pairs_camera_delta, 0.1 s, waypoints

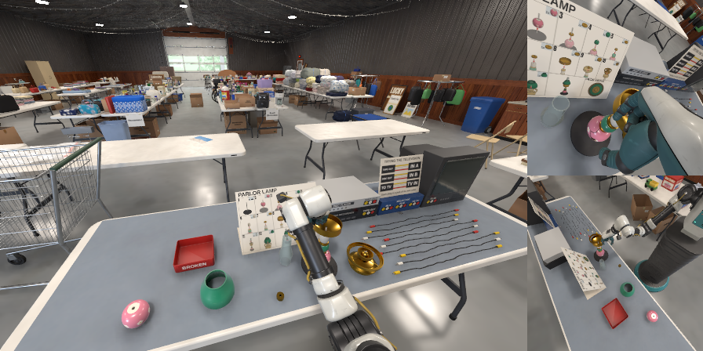R 165 193 724, 0 88 47, 38 -44 82, 29, tips 15 16 124, 15 77 126, 6 43 74, -10 41 66, -21 39 60. Base. Camera 1530, 0 -88 -47

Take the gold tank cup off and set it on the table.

position x=+60 y=-41 z=+35 rotation rx=+0.0 ry=+9.5 rz=+5.2 grip=-1 thumb thumb_x=+0 thumb_y=-1 thumb_z=+0 index index_x=+0 index_y=+0 index_z=+0 middle middle_x=+0 middle_y=+0 middle_z=+0 ring ring_x=+0 ring_y=+0 ring_z=+0 little little_x=+0 little_y=+0 little_z=+0 | base forward=+1 left=+0 turn_left=+0.1
